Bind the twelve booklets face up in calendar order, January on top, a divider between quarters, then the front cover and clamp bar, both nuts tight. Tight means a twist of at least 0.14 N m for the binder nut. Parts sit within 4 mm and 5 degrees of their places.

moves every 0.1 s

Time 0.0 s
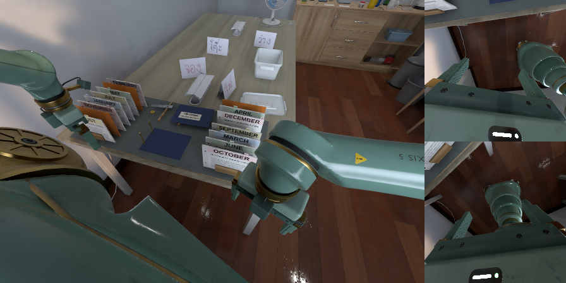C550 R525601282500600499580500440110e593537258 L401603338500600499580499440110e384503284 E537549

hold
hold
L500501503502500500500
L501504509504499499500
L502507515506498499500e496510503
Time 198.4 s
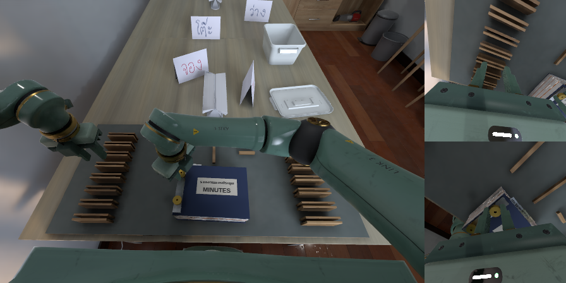C557 R476624302500600500551500586025e548571297 L413616310500600500599500513036e367537259 E502556

R500500500500497500507
R501499499500491500500
R501499499500473500500
R500500499500454500500e500489505
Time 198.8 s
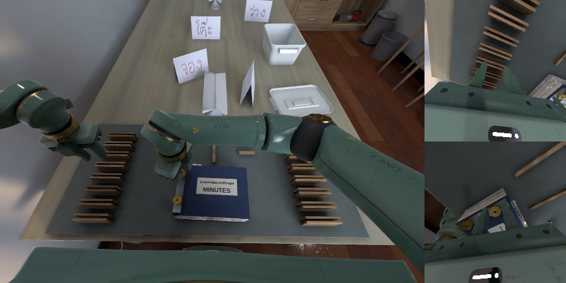C557 R476624302500600500525500597030e549570298 L413616310500600500599500513036e367537259 E502556

R500500500500446500500e499482508
R500499499500444500500
R500499499500444500500
R500499499500444500500
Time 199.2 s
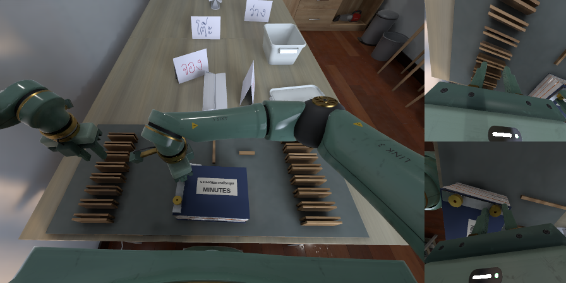C557 R476624302500600500446500584030e548562301 L413616310500600500599500513036e367537259 E502556

R500499500501445500500
R500499499500444500500
R500500499500444499500
R500500500500444499500
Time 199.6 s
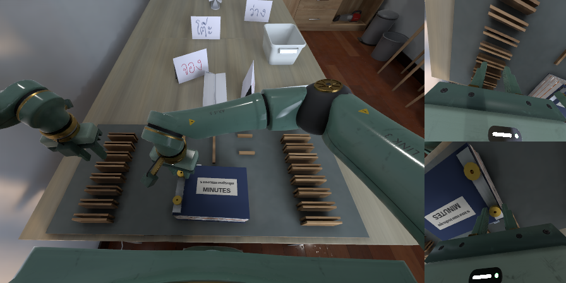C557 R476625302500600500401500517030e547554303 L413616310500600500599500513036e367537259 E502556

R500499500500444500500
R500499500500444500500
R500499499500445500500e498490502
R500499499500445500500
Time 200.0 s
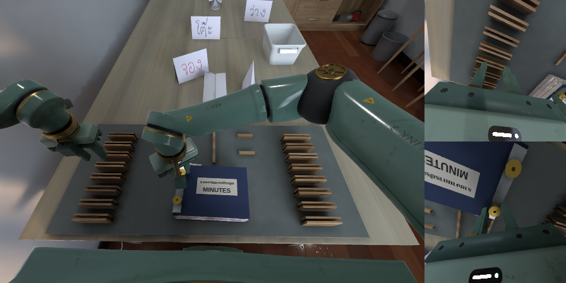C557 R476624302500600500421500439030e545548304 L413616310500600500599500513036e367537259 E502556

R500500500500444500500
R500500500500444500500
R500500499500444500500
R501499499500444500500
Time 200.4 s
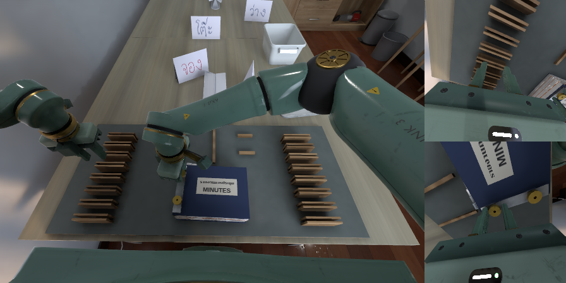C557 R476624302500600500492500400030e544543305 L413616310500600500599500513036e367537259 E502556

R500499499500444500500
R500499500500444500500
R500499500500444500500
R501500500500444499500
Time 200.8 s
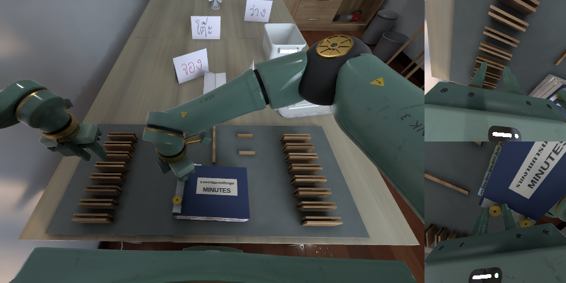C557 R476624302500600500569500427030e542538305 L413616310500600500599500513036e367537259 E502556

R500500500500444499500
R500499499500444500500
R500499499500445500500
R501500500500444500500
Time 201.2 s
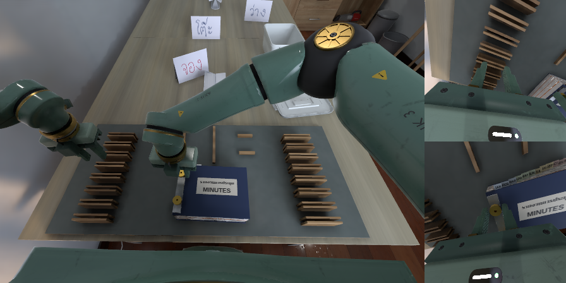C557 R476624301500600500600500501030e539534304 L413616310500600500599500513036e367537259 E502556

R500500500500444500500
R500499499500445500500e498497499
R500499499500444499500
R500500500500448499500
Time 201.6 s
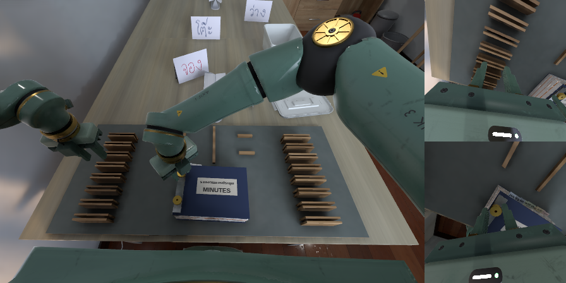C557 R476625302500600500567500574030e538532304 L413616310500600500599500513036e367537259 E502556

R500500500500467500500
hold
hold
R501499500500500500500
hold
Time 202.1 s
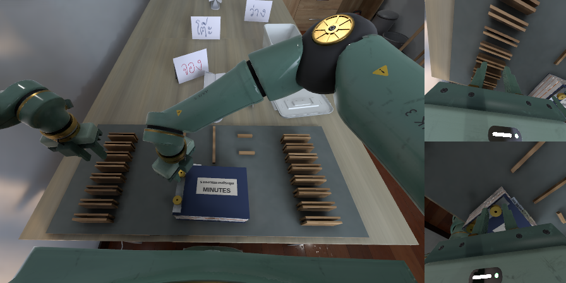C557 R476624302500600500551500586030e538531303 L413616310500600500599500513036e367537259 E502556

R500500499
R500500499500501500488
R500500500500503500500
R500499500500509500500
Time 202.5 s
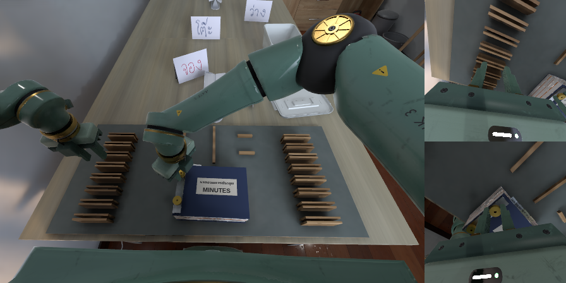C557 R476625302500600500554500584022e538531303 L413616310500600500599500513036e367537259 E502556

R500499500500526500500
R500499500500544500500
R500499500500552500500
R500499500500553500500
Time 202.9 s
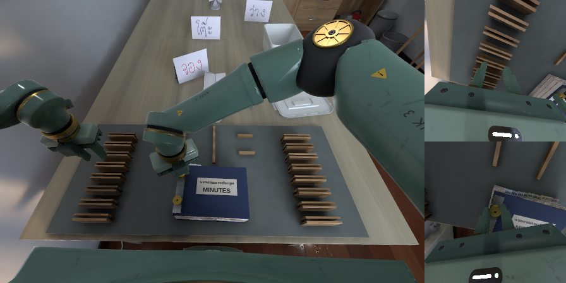C557 R476625302500600500593500536023e539533304 L413616310500600500599500513036e367537259 E502556

R500499500500554500500
R500499500500554500500
R500499500500553500500
R500499500500553501500
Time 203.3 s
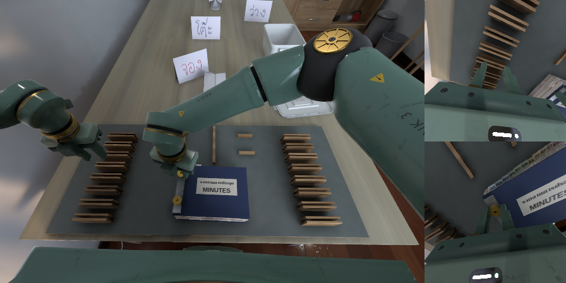C557 R476625302500600499591499459023e540535304 L413616310500600500599500513036e367537259 E502556

R500499500501554501500e507510502
R500499500500554500500
R500499500500554500500
R500498500500554501500
